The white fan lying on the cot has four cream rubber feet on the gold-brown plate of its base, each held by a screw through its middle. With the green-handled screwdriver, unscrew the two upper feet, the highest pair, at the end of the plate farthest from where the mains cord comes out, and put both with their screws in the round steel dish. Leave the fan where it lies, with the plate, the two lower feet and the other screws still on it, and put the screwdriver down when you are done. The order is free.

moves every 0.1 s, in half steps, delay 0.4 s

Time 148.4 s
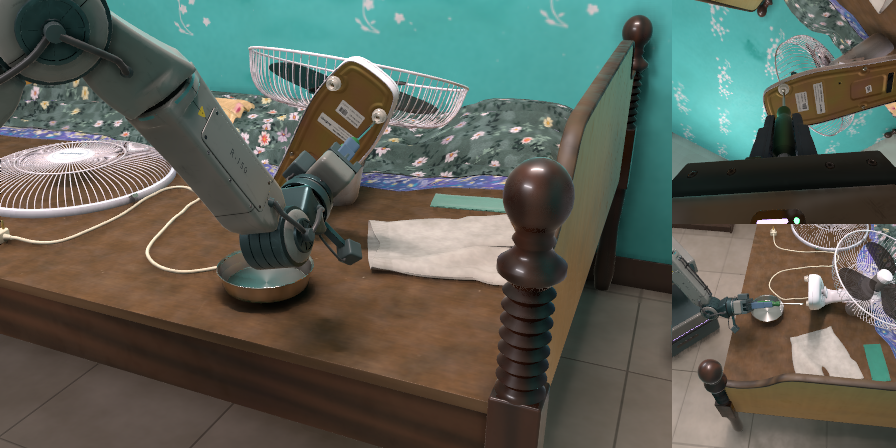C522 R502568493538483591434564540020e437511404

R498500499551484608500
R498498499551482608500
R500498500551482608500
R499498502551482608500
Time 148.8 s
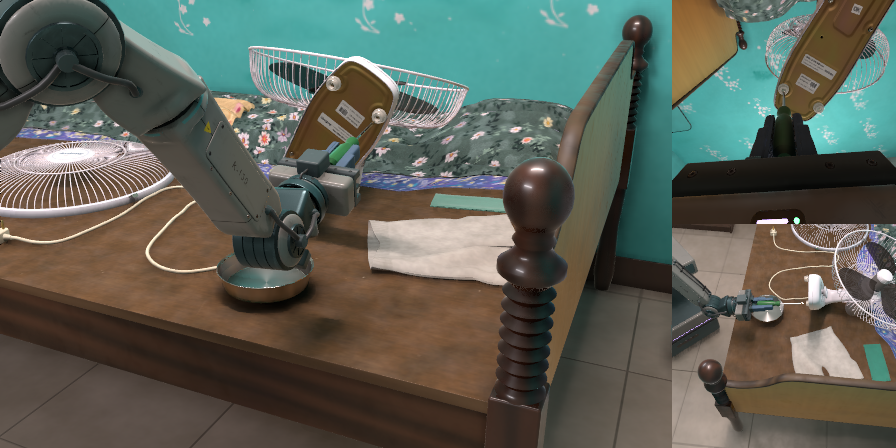C522 R502568494542482589409485540020e442513396

R500500500551484608500
R498500499551484608500
R498498499549482607500
R500498500551482608500e529560433
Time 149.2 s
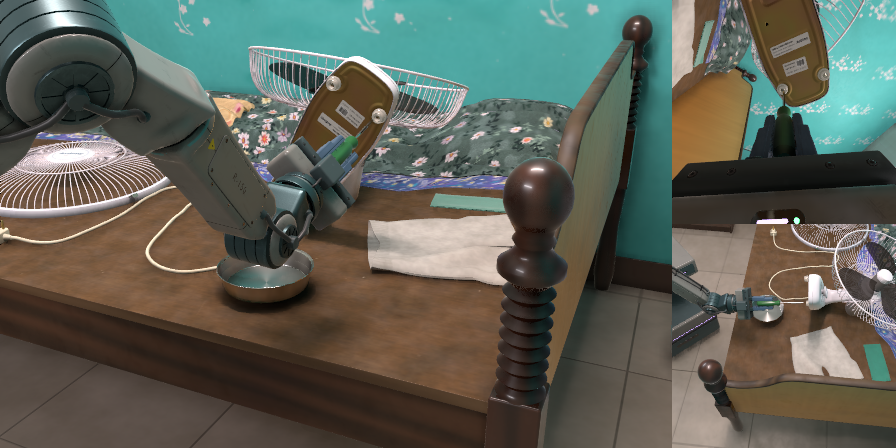C522 R501568494545484588446417513020e446517387

R500498500551482608500
R498500499551482608500
R498498499551484608500
R501500498551484608500
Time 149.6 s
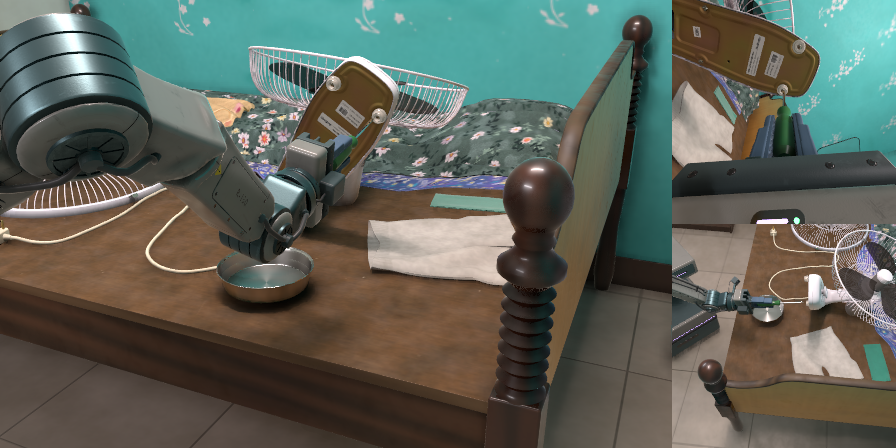C522 R501568494546488588519405477020e451524376

R500500500551484608500
R501502498551484608500
R500502500551484608500e508630471
R500502500552484607500e503640484
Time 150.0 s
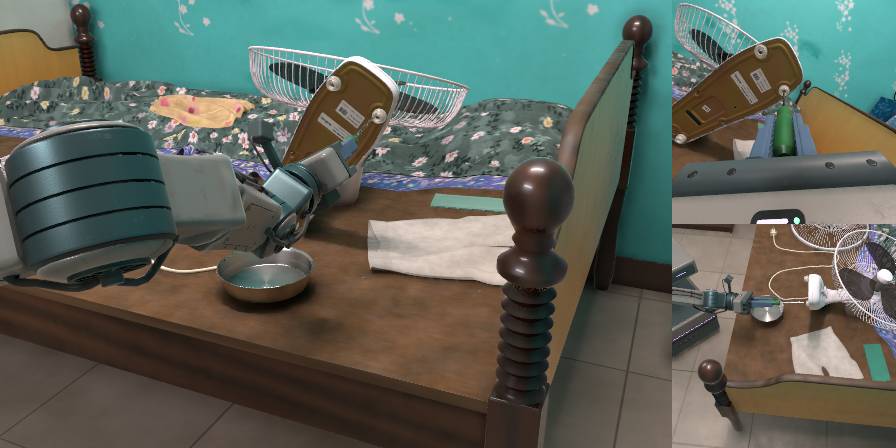C522 R501568494544492589580458457020e456540363

R501502498549484602500e495636493
R502500501538488580500
R502502504525492551500
R499500504513496526500
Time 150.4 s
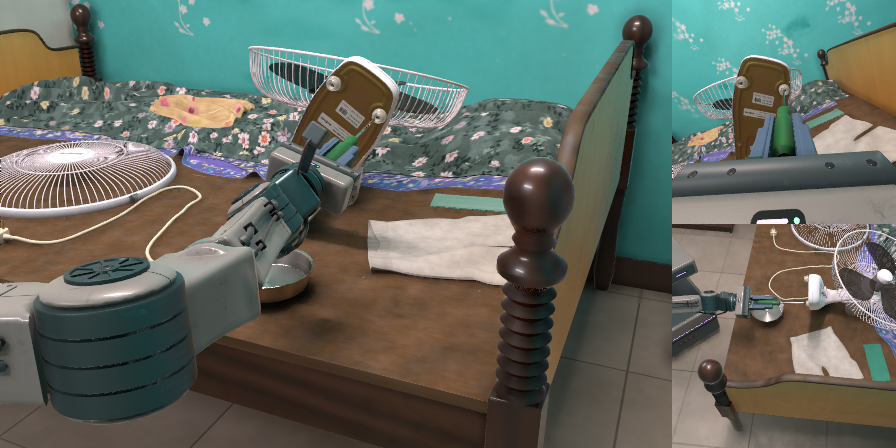C522 R500568495540492591585540466020e460563356

hold
hold
hold
hold
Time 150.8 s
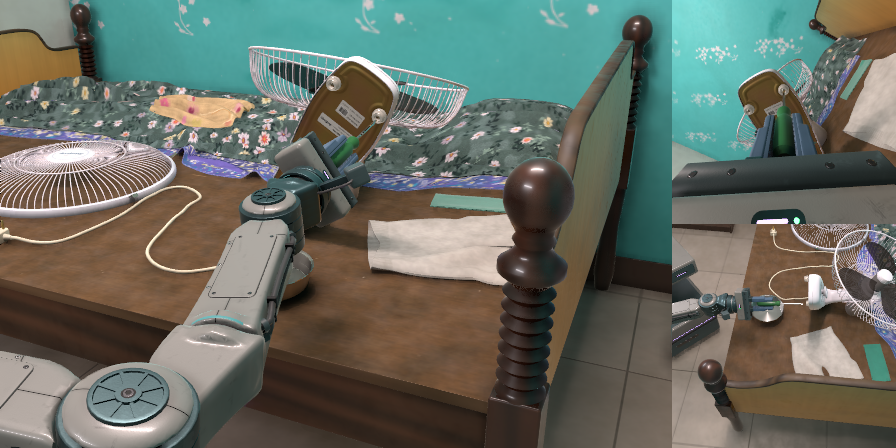C522 R501568495538489592549586490020e459583356

R502500507
R504500514
R506498515
R506498512
R504498511498502496500
